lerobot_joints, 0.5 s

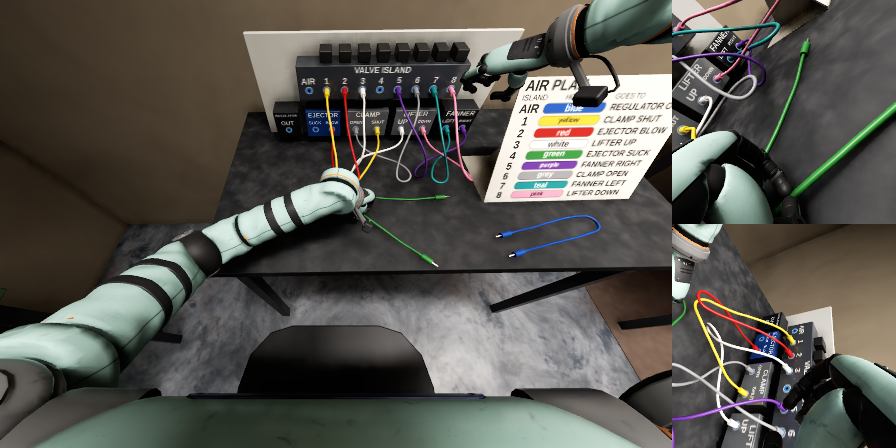R joints 148 79 -146 105 -46 26 116, 550 -276 289, 43 -15 -89, 43 90 5, 14, tips 14 21 90, 14 57 91, 6 37 62. L joints 53 16 -53 96 54 -88 60, 470 -76 11, -1 0 -100, -79 62 1, 0, tips 15 -30 91, 16 -44 92, 5 -38 53. Torso joints 260. Base. Head 0 52. Camera 128 -6 521, 52 0 -85, 0 -100 0
{"right_j1.pos": 147.7, "right_j2.pos": 78.6, "right_j3.pos": -145.9, "right_j4.pos": 104.9, "right_j5.pos": -46.2, "right_j6.pos": 26.1, "right_j7.pos": 115.6, "right_grip.pos": 17, "right_thumb_x.pos": 14.4, "right_thumb_y.pos": 20.6, "right_thumb_z.pos": 90.3, "right_index_x.pos": 14.2, "right_index_y.pos": 57.4, "right_index_z.pos": 91.4, "right_middle_x.pos": 5.7, "right_middle_y.pos": 36.8, "right_middle_z.pos": 61.9, "left_j1.pos": 53.2, "left_j2.pos": 16.0, "left_j3.pos": -53.5, "left_j4.pos": 95.5, "left_j5.pos": 53.8, "left_j6.pos": -87.7, "left_j7.pos": 60.4, "left_grip.pos": 0, "left_thumb_x.pos": 14.6, "left_thumb_y.pos": -30.2, "left_thumb_z.pos": 91.3, "left_index_x.pos": 16.1, "left_index_y.pos": -43.6, "left_index_z.pos": 92.3, "left_middle_x.pos": 5.3, "left_middle_y.pos": -37.6, "left_middle_z.pos": 53.0, "t1.pos": 259.6, "forward.pos": 0.0, "left.pos": 0.0, "turn_left.pos": 0.0, "pan.pos": 0.0, "tilt.pos": 52.0}

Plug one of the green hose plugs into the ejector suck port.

{"right_j1.pos": 147.8, "right_j2.pos": 78.6, "right_j3.pos": -146.0, "right_j4.pos": 105.0, "right_j5.pos": -46.3, "right_j6.pos": 26.0, "right_j7.pos": 115.7, "right_grip.pos": 17, "right_thumb_x.pos": 14.2, "right_thumb_y.pos": 20.4, "right_thumb_z.pos": 90.3, "right_index_x.pos": 14.1, "right_index_y.pos": 57.4, "right_index_z.pos": 91.4, "right_middle_x.pos": 5.7, "right_middle_y.pos": 37.1, "right_middle_z.pos": 61.6, "left_j1.pos": 53.2, "left_j2.pos": 16.1, "left_j3.pos": -53.5, "left_j4.pos": 95.6, "left_j5.pos": 53.8, "left_j6.pos": -87.7, "left_j7.pos": 60.4, "left_grip.pos": 0, "left_thumb_x.pos": 16.6, "left_thumb_y.pos": -47.9, "left_thumb_z.pos": 79.8, "left_index_x.pos": 19.2, "left_index_y.pos": -27.2, "left_index_z.pos": 79.8, "left_middle_x.pos": 5.3, "left_middle_y.pos": -37.6, "left_middle_z.pos": 52.9, "t1.pos": 259.8, "forward.pos": -0.2, "left.pos": 0.2, "turn_left.pos": 0.0, "pan.pos": 0.1, "tilt.pos": 52.0}
